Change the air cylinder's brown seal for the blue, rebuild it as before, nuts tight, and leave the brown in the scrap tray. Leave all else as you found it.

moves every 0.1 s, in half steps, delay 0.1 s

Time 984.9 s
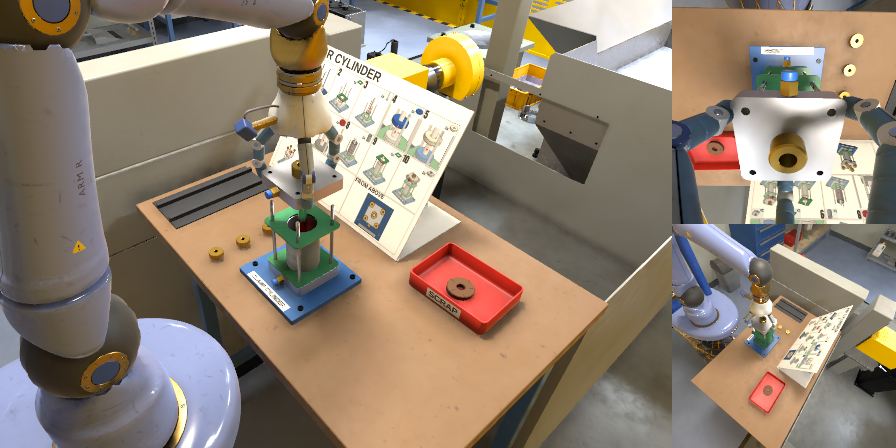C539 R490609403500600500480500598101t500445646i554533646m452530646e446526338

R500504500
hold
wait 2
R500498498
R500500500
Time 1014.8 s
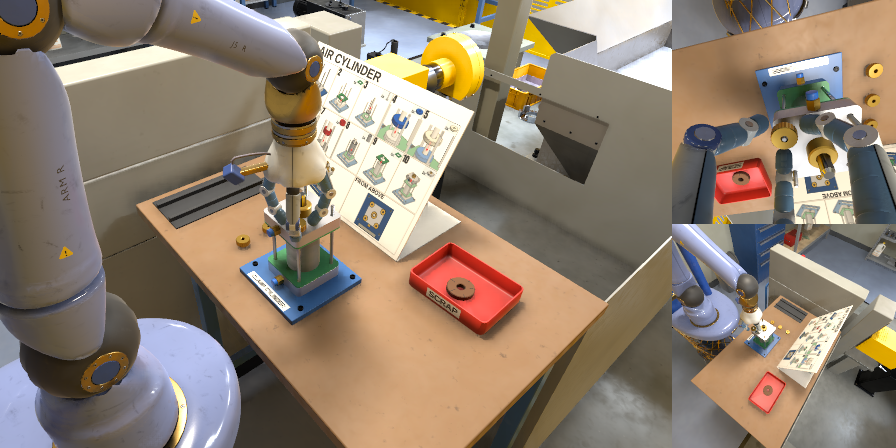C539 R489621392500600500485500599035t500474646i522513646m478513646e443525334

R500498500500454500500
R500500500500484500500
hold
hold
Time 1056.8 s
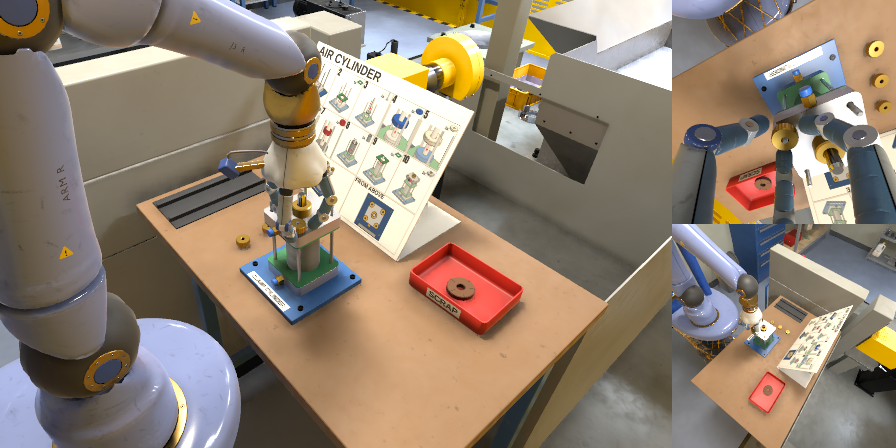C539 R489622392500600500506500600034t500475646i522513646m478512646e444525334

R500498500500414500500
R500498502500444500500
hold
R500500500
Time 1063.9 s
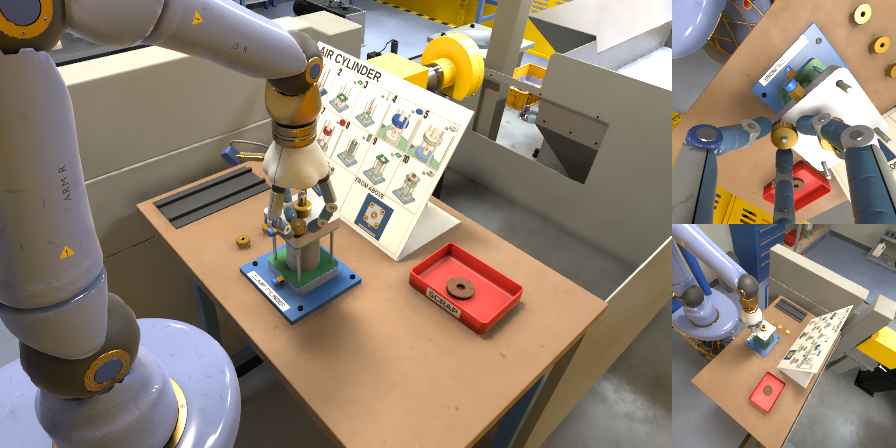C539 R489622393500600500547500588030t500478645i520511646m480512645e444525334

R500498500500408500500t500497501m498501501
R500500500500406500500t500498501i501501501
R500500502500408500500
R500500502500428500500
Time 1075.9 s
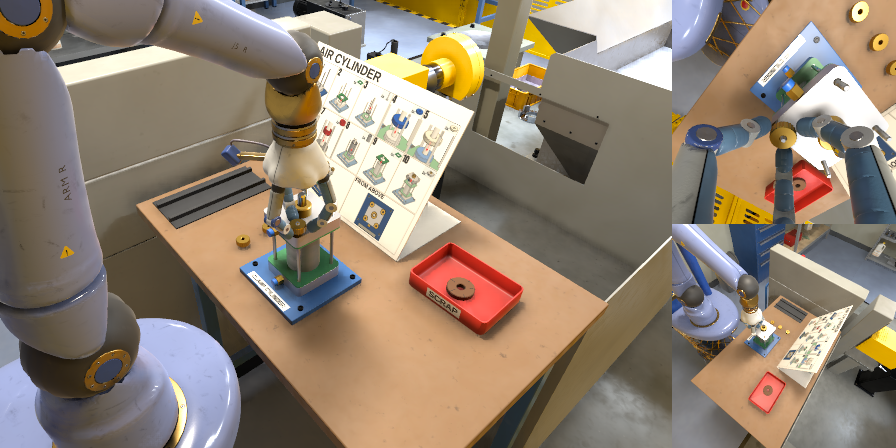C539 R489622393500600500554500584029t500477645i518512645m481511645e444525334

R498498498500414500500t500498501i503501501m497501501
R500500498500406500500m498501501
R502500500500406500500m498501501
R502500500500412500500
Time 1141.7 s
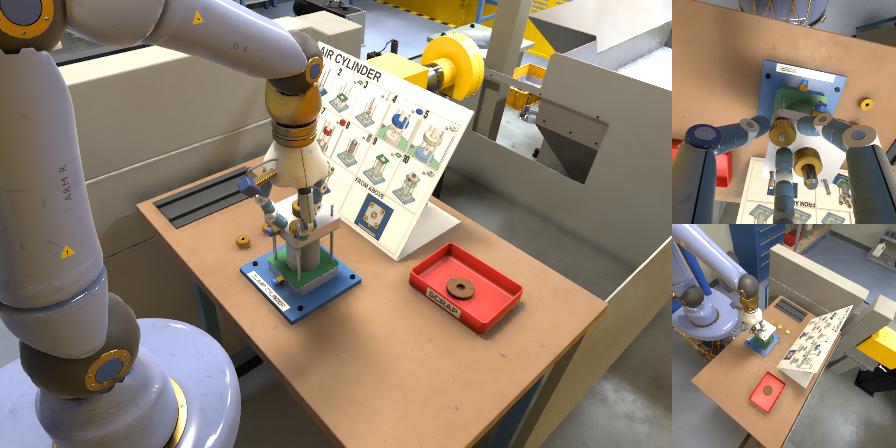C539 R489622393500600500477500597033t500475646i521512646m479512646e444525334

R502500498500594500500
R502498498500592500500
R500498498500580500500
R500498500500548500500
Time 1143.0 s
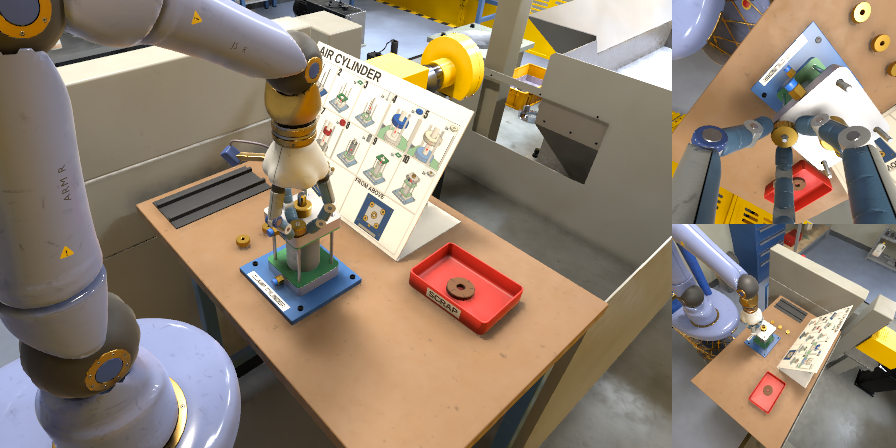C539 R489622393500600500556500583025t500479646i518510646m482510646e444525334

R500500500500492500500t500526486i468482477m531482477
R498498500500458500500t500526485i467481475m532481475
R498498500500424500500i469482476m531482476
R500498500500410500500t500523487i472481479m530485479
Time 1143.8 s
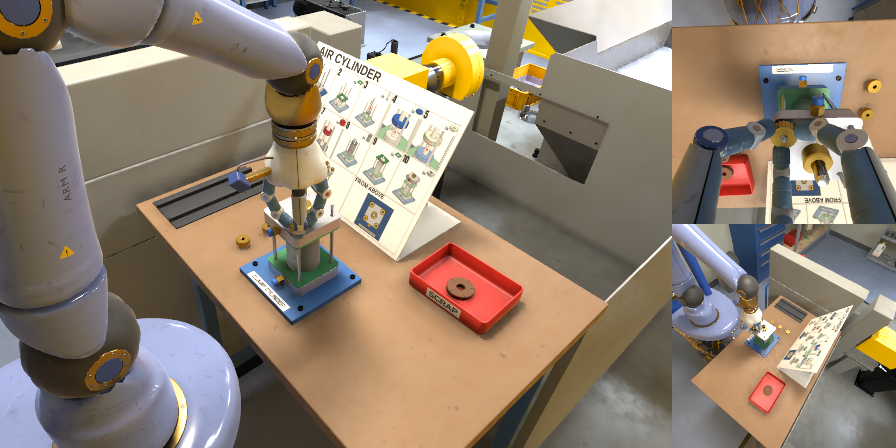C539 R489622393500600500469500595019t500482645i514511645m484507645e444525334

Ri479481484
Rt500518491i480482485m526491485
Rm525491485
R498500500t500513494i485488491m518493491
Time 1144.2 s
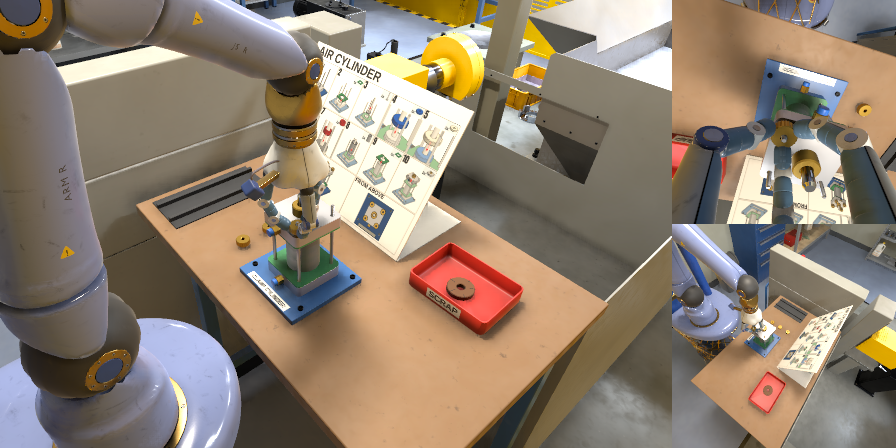C539 R489622393500600500456500590020t500482645i515510645m484508645e444525334

Rt500504498i495496498m505498498
Rt500499500i500501500m499500500
Ri501501500m499501500
Rt500499500i501501500m499501500
Rt500498500i502501500m499501500
Rt500494500i506503500m495504500
Rt500491500i507503500m493506500
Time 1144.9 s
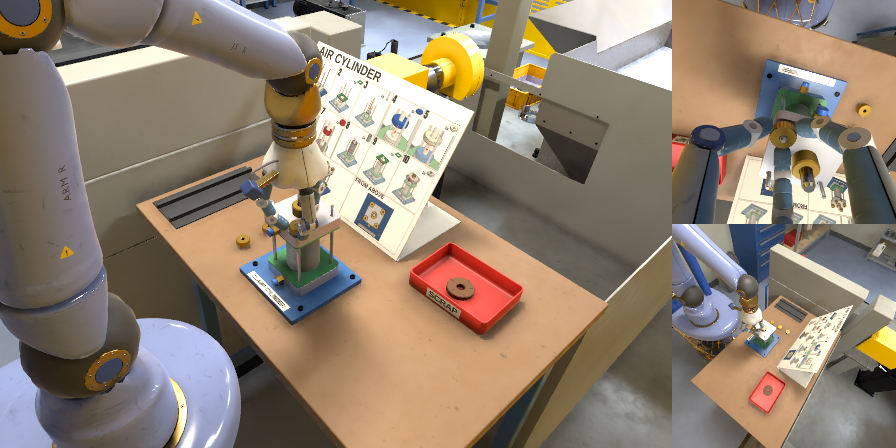C539 R489622393500600500457500590028t500477646i518512646m480510646e444525334

Rt500494500i506502500m495505500
Rt500497501i504501501
R500496500
R500486500
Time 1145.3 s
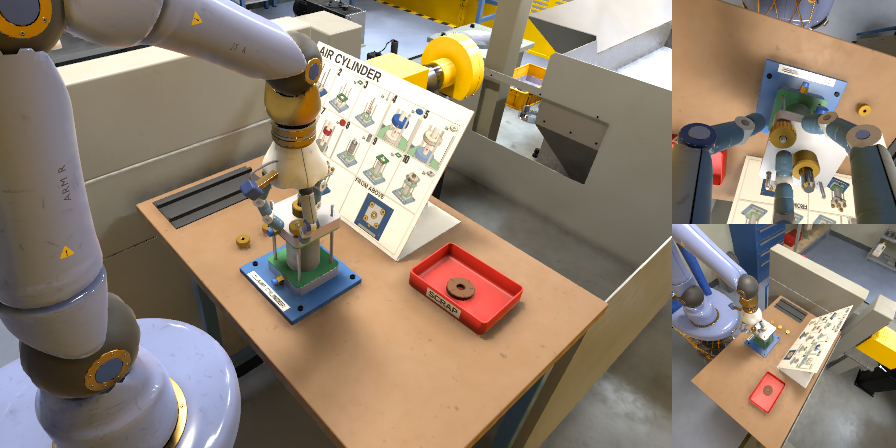C539 R489622393500600500457500590041t500471647i524515647m475514646e443525334

R502476500i501500500m500500501
R502466500
R500462500
R500466500
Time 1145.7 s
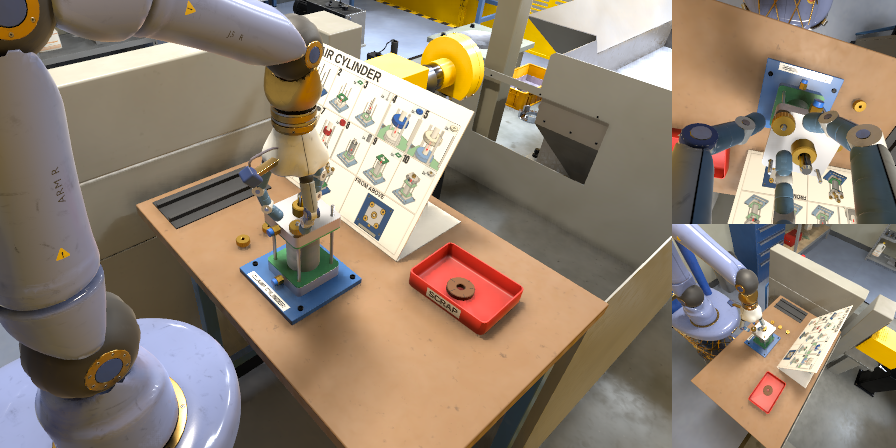C539 R489615393500600500457500590042t500471647i525515647m475514647e442525332

R500472500
R500484500
hold
hold
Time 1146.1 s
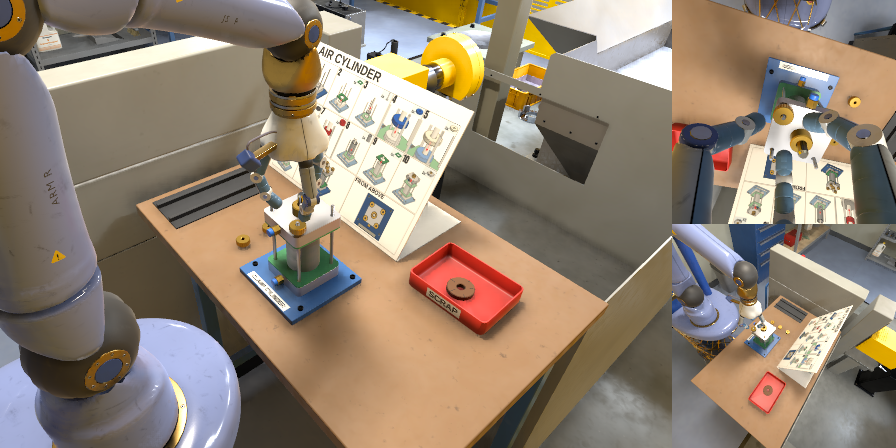C539 R489611393500600500457500590042t500471647i525515647m475514647e441525331

hold
R495500510
R489502523500498500500
R486500533500492500500
R484498538500486500500
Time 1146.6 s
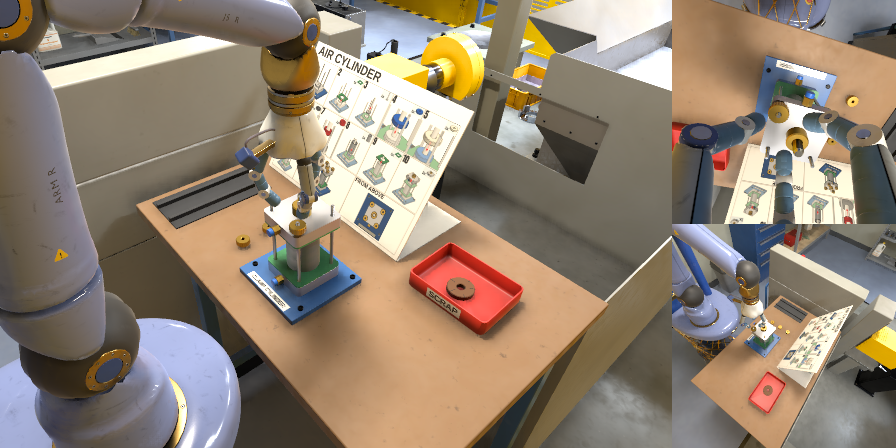C539 R488611396500600500456500590042t500471647i525515647m475514647e442525334

R481496544500482500500
R479496550500476500500
R478498554502472500500
R478498556502472500500
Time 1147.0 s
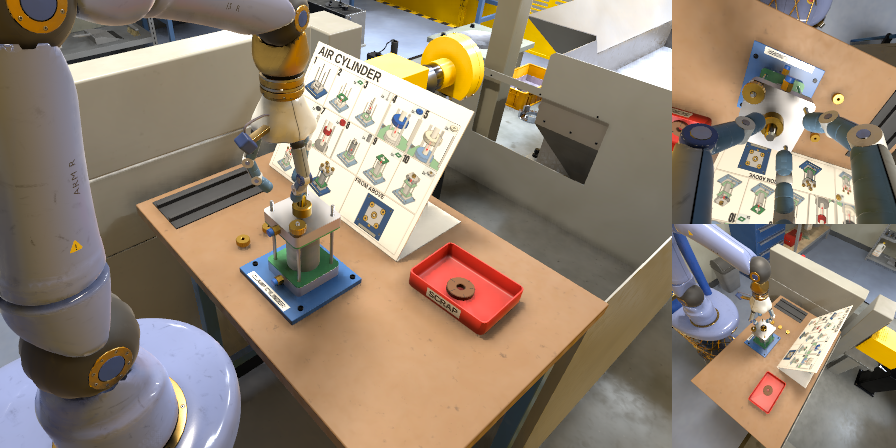C539 R483611406500600500442500581042t500471647i525515647m475514647e445526339

R476498560500470500500
R473500563500468500500
R471502565502468500500
R473504565502468500500
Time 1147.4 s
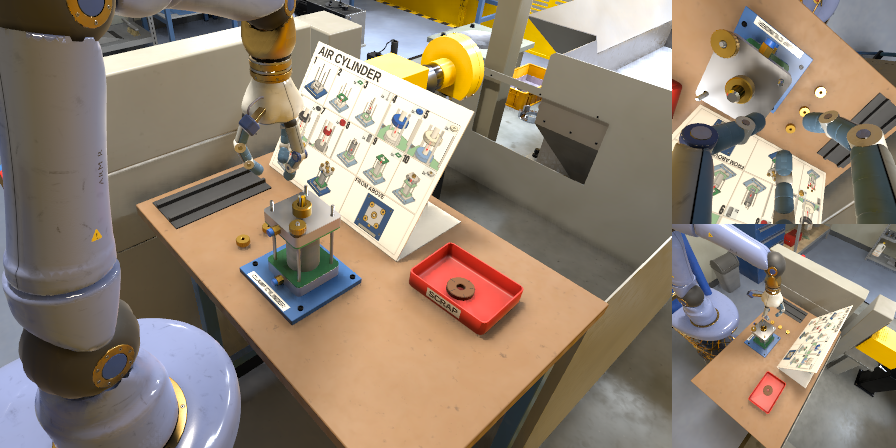C539 R478610420500600499425501566042t500471647i525515647m475514647e449528348

R475514564500466500500
R478530556500466500500
R482548540502466500500
R488562523502466500500
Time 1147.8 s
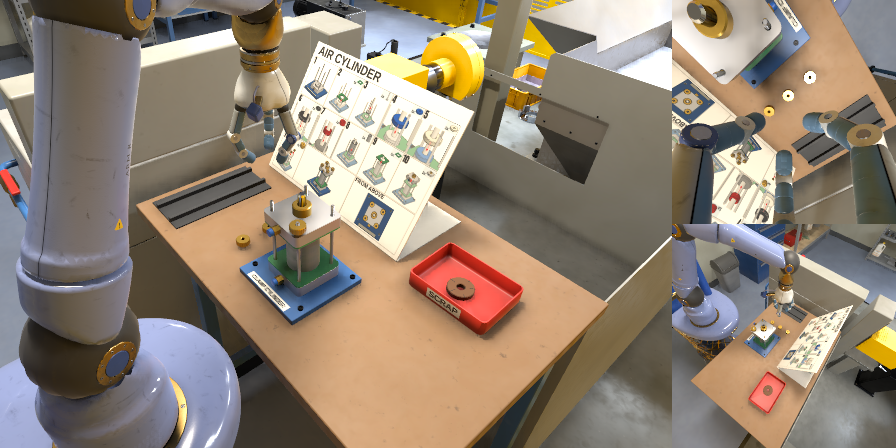C539 R473615433500600499410501544042t500471647i525515647m475514647e453532359

R495568512502466500500
R500566504502468500500
R500562498502470500500
R500558500502472500500
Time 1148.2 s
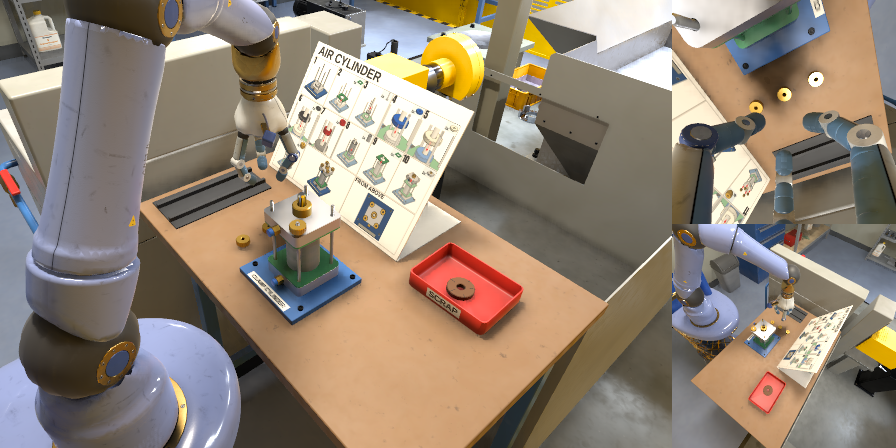C539 R472630435500600500402500520042t500471647i525515647m475514647e456535363

R498556500500480500500
R498554500500490500500
R498548500
R500542498
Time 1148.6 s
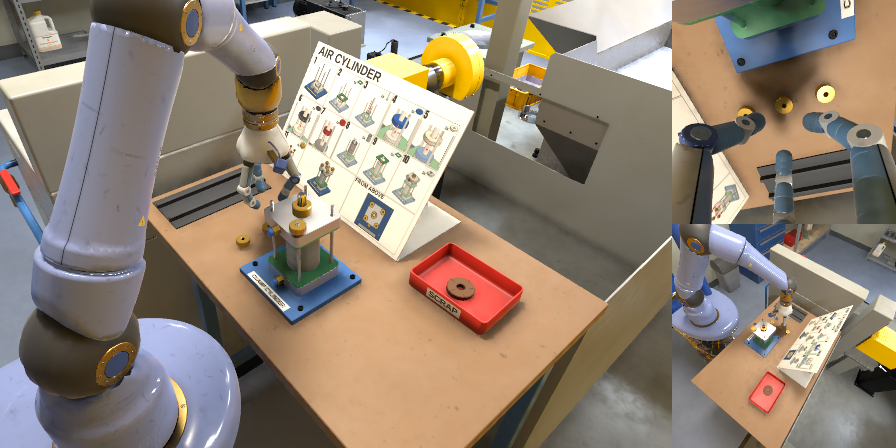C539 R471642436500600500400500507042t500471647i525515647m475514647e459538368

R502534500
R500528502
R500516502
hold
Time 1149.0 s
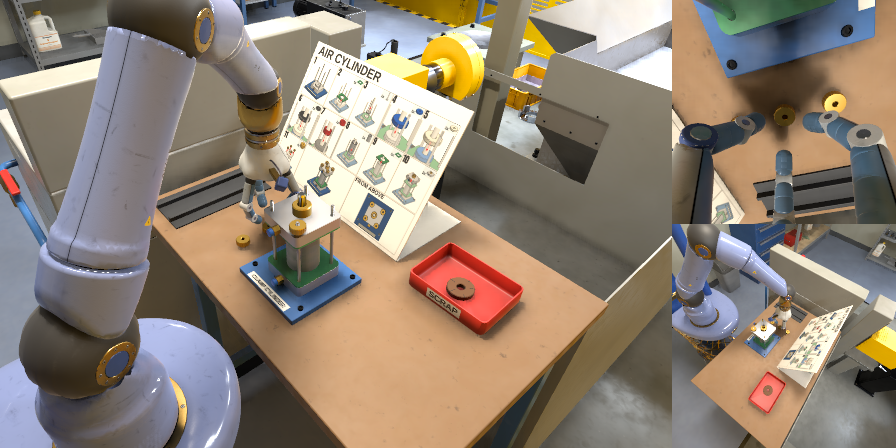C539 R472650436500600500400500507042t500471647i525515647m475514647e460540371

hold
hold
R500500500500508500500
R500500498500520500500
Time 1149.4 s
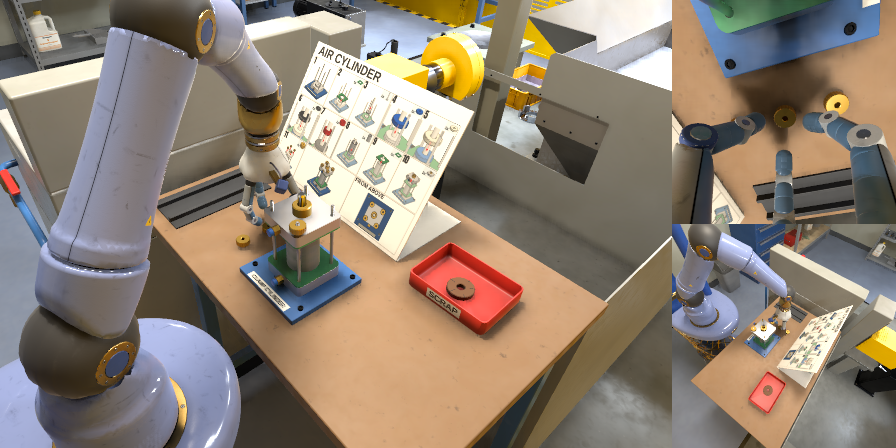C539 R472650436500600500400500510042t500471647i525515647m475514647e460540371

R500500496500530500500
R500500496500536500500
R500502496500538500500
R500506496500538500500
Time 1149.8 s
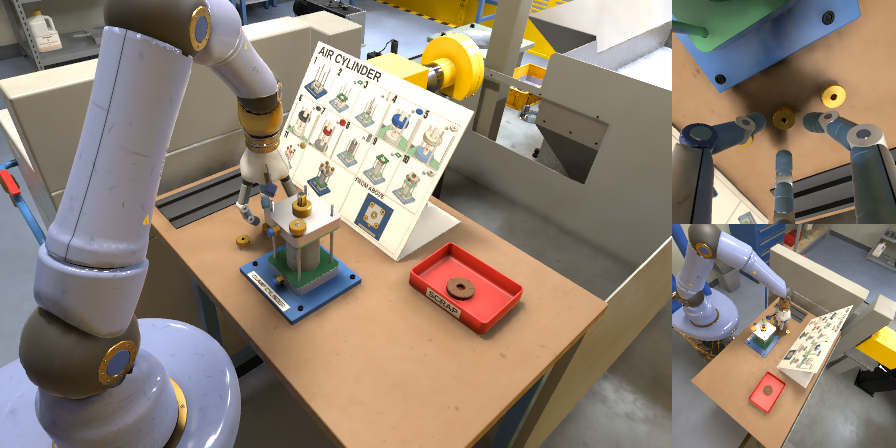C539 R472650435500600500406500535042t500471647i525515647m475514647e458540371

R502508496500536500500
R502510496500532500500
R500512496500528500500
R500512498500522500500
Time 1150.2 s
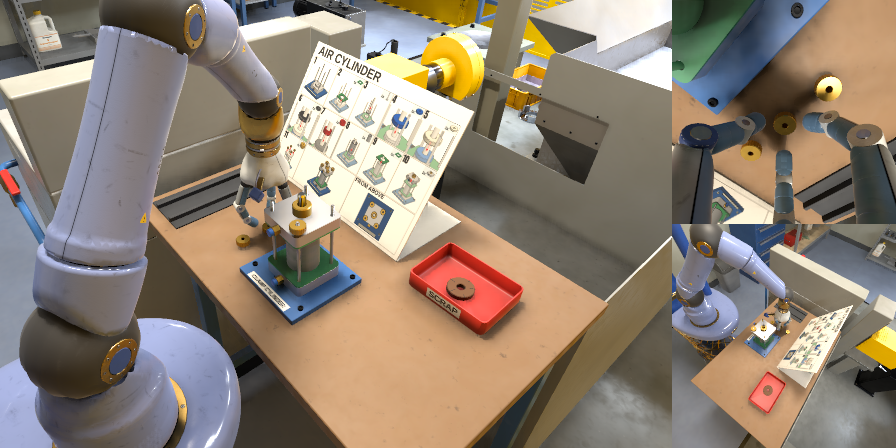C539 R472653434500600500418500557042t500471647i525515647m475514647e457540372

R500512500500516500500
R500512500500512500500
R500510500500508500500
R500510502
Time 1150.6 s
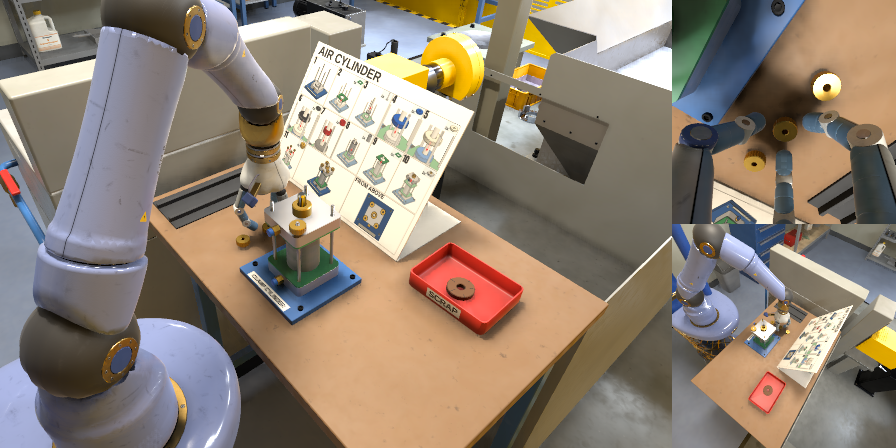C539 R472655434500600500424500565042t500471647i525515647m475514647e457541373

R502510502
R502508500
R502508498
R500506498
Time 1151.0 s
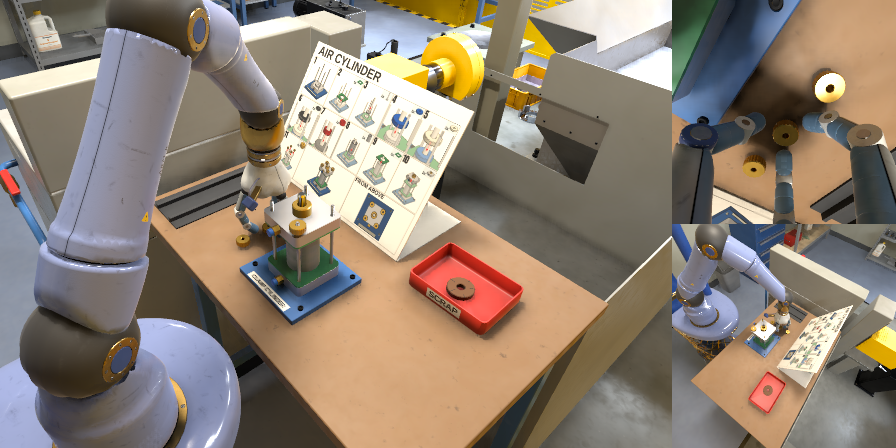C539 R472657434500600500424500565042t500471647i525515647m475514647e458542374

R500504498
hold
hold
Rt500503500i498499500m503498500
Rt500506500i496497500m505497500
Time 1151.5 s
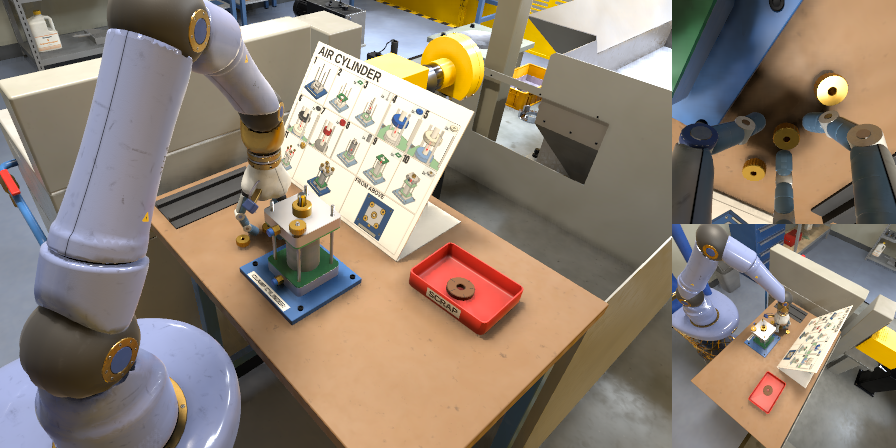C539 R472658434500600500424500565041t500472647i525514647m476514647e458542374

Ri496497500m505497500
Rt500506500i495497500m505497500
Rt500505500i495498500m504497500
Rt500502500i498499500m502499500
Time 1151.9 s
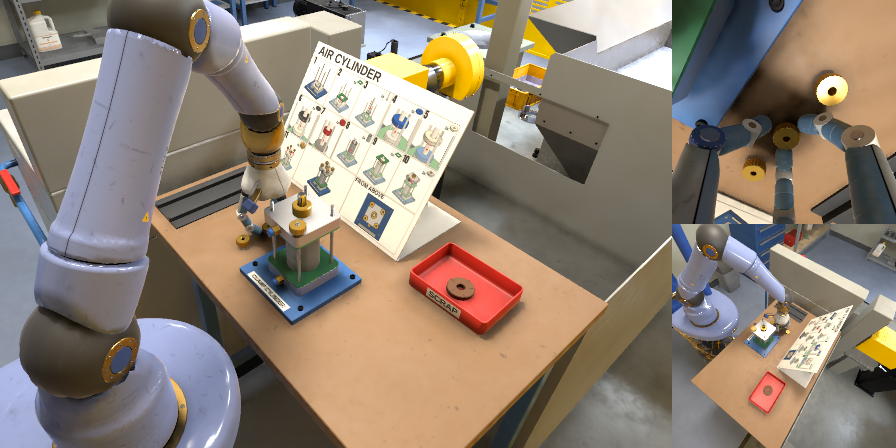C539 R472658434500600500424500565027t500479647i520511647m481511647e458542374

Rt500507497i491495496m510494495
R500500500t500501500i497498500m502499499
Ri499500500m502500499
Rt500505498i493496497m508497497
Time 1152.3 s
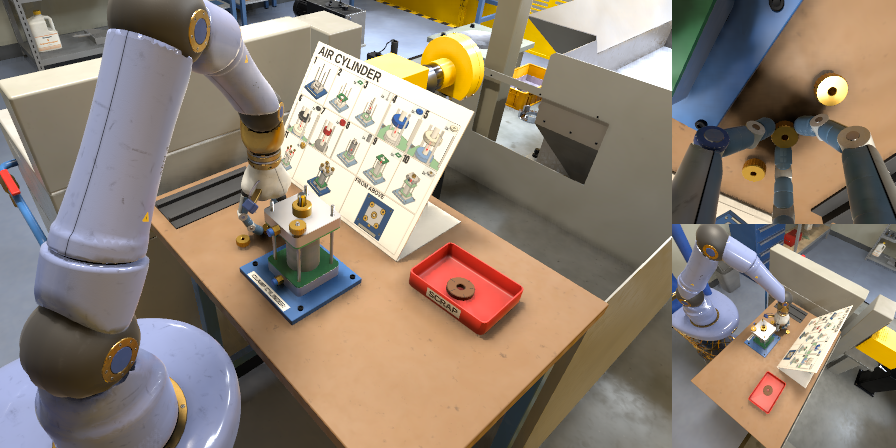C539 R472658434500600500424500565024t500481647i518510647m483509646e458542374

Rt500511495i486493493m514493493
hold
Rt500508496i488494494m512494494
Rt500507497i489494495m511494495
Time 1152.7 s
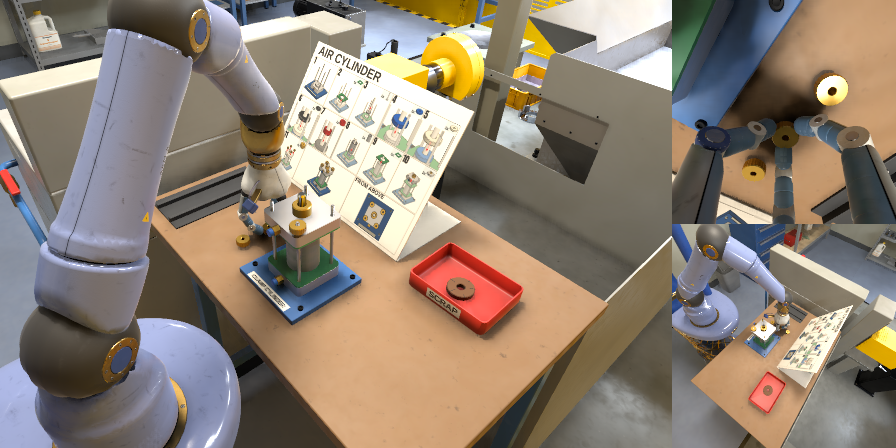C539 R472658434500600500424500565021t500483646i518510646m484509646e458542374

Rt500506497
R500498500
R498490500
R498478500t500508497i488494494m512495494
R498468500i487494494m513494494
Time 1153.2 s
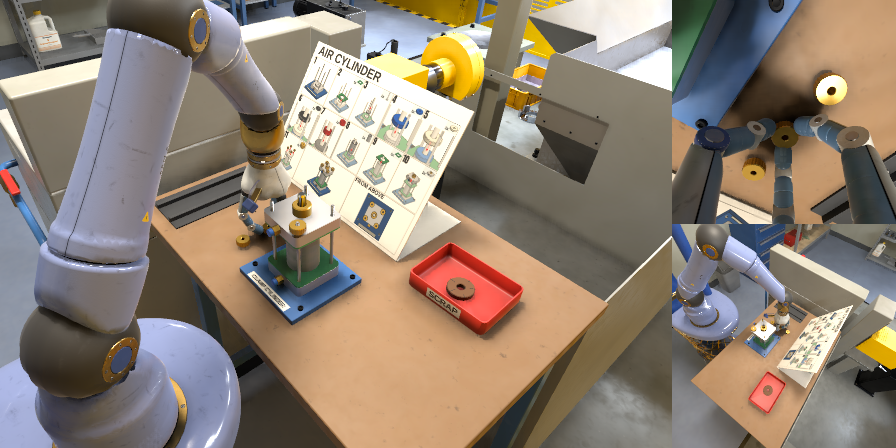C539 R472657434500600500424500565021t500482646i518509646m484508646e457541373

R498462500
R498456500
R500450498t500507497i489494495m511495495
R500446498t500506497i490495495m510496495
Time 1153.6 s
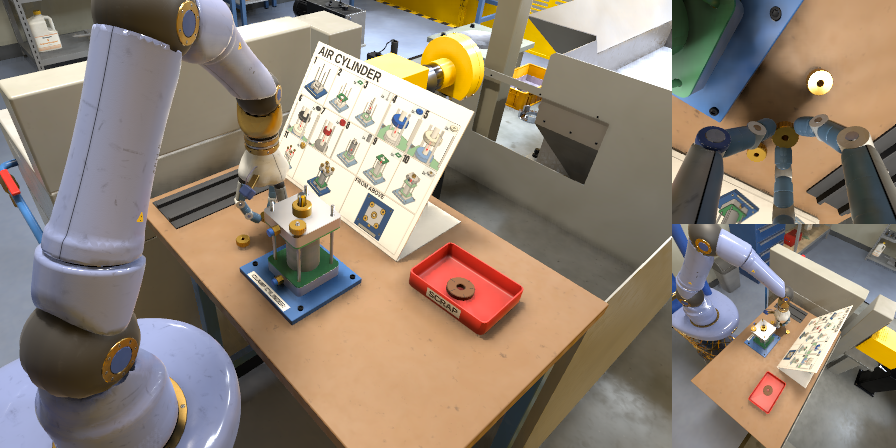C539 R471648434500600500424500565021t500483646i517510646m484509646e456538369

R500442500t500505498i491495496m509496496
R500440500i491496496
R502438500
R502434500500494500500
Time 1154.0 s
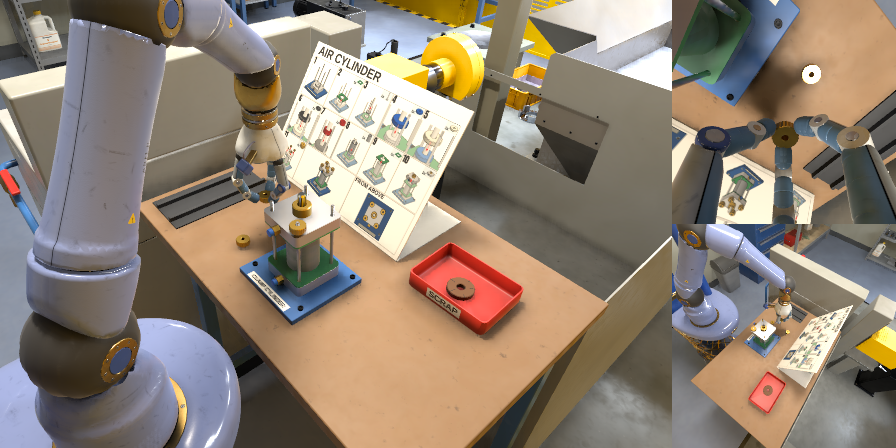C539 R472635434500600500424500565021t500482646i517510646m484509646e453534363

R500430500498486500500
R502428500498476500500m509497497
R504432500500470500500
R513438491500468500500t500505498i492496496
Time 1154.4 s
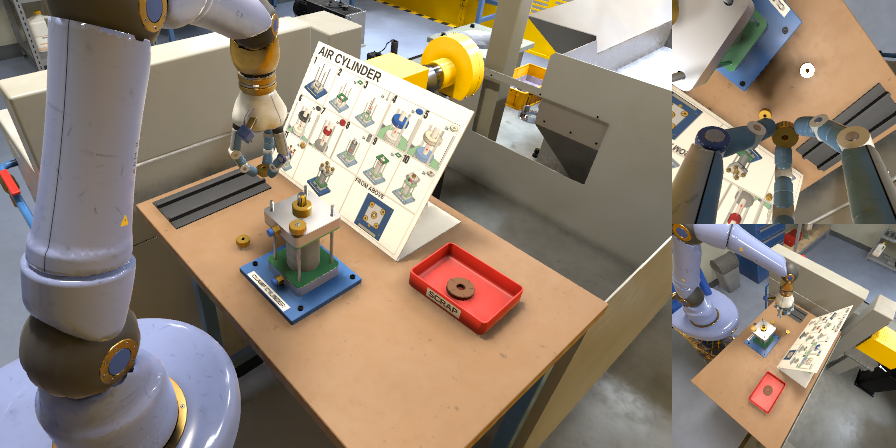C539 R472619434500600500416500555022t500482646i517510646m483509647e452532358

R524446478500468500500t500504498m508497496
R536464468500468500500i493497497m507498497
R542482460498468500500t500503498i494497497
R545496459498470500500t500505498i492496496m509497496
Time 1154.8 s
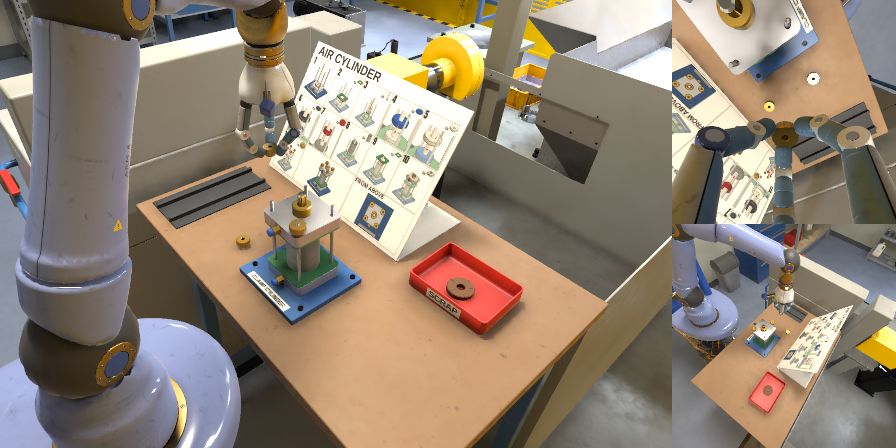C539 R478609429500600500405500532022t500482646i518510646m483509647e452530353

R544502461500472500500t500507497i489494495m512495495
R542502462500474500500t500510496i485492493m515493493
R538502466498476500500i484492492m516492492
R531510473498486500500m515493493
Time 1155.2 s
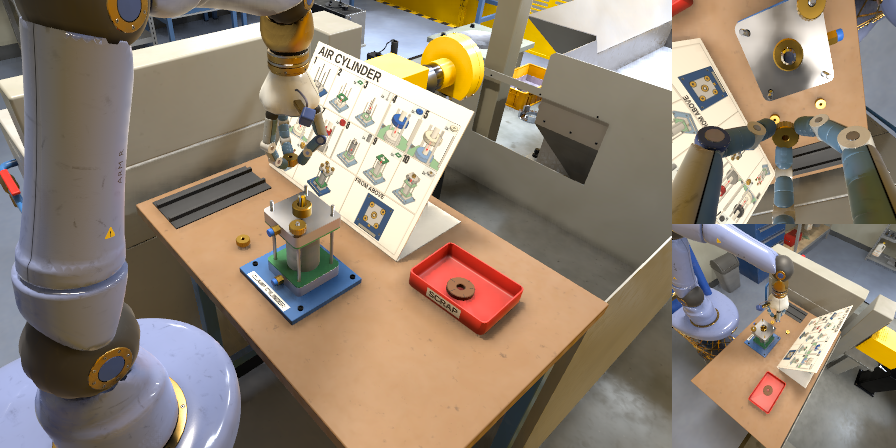C539 R488610420500600500401500511021t500483646i517509646m484509646e453529348

R522520482500496500500t500508496i486494493m513494493
R513524491t500507497i488494494m512495494
R504524496t500506498i489495495m511495495
R500514500
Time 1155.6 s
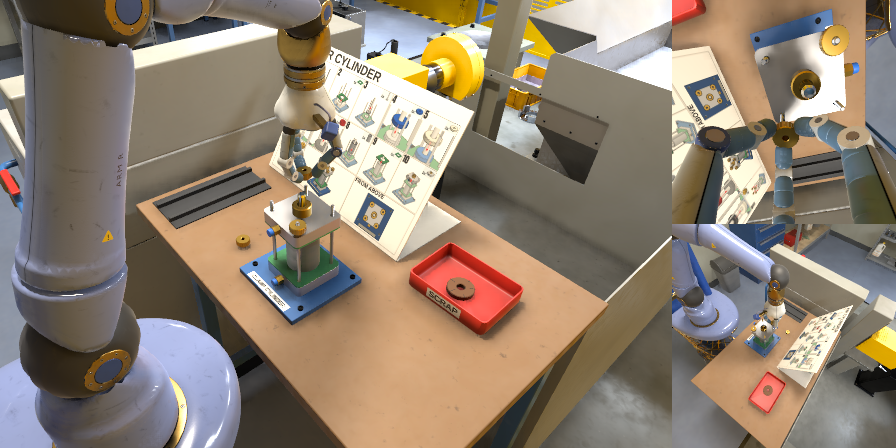C539 R492614417500600500400500507021t500483646i517510646m484509646e454529348

hold
R500500500t500505498i491496496m510497496
Rt500504498i492497497m508497497
Rt500503499i494498498m507498498
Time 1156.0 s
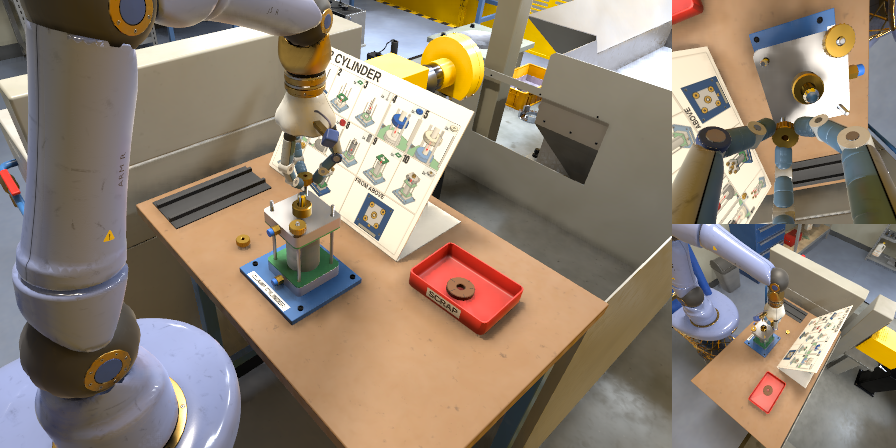C539 R492615417500600500400500507021t500482646i517510646m484509647e454529349

R500500502t500502499m506499498
R500500504i495498498
R500502504t500501499i496499498m505499498
R500504504m504499498
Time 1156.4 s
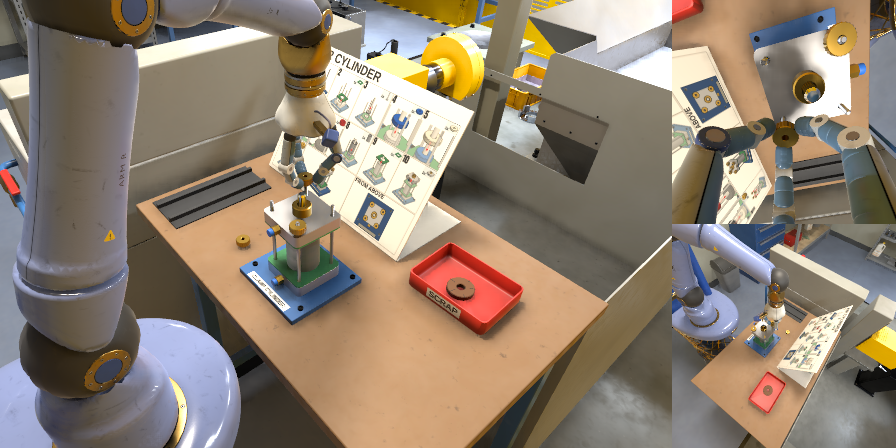C539 R492616417500600500400500507022t500482646i518510646m483510647e455529349

Ri495498498m505499498
R500500502t500504498i492496496m508497496
Rt500508497i488494495m512494494
Rt500511495i484492492m516492491
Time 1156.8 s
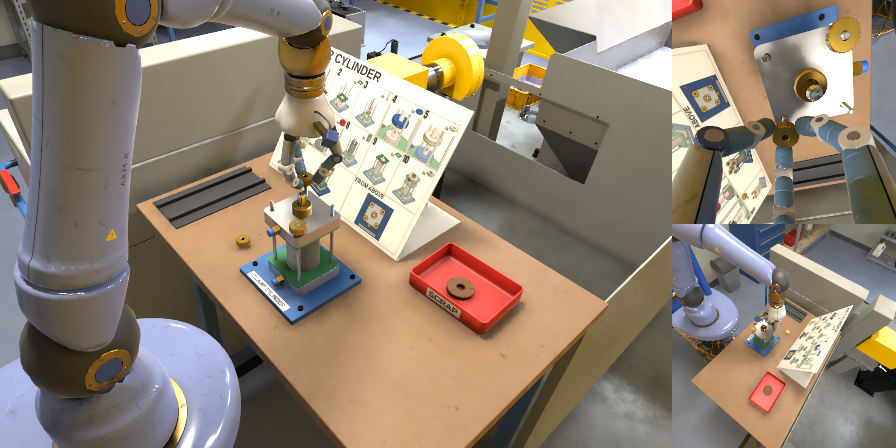C539 R492616418500600500400500507022t500482646i518510646m484509646e455529350

Rt500512494i481491490m518490490
R502502500t500511495i482491491m518491491
R502504500i483492491m517492491
R502506498t500510496i484492492
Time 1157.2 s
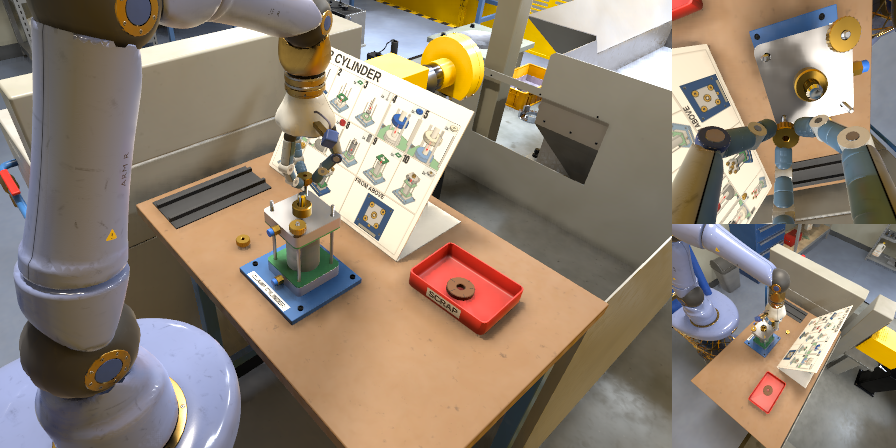C539 R492617418500600500400500507020t500483645i517510646m484509646e455530350

R502506496t500509496m516493492
R502506498i485493493
R500504500t500508497i487493494m515494493
R498504500t500507497i487494494m514495493
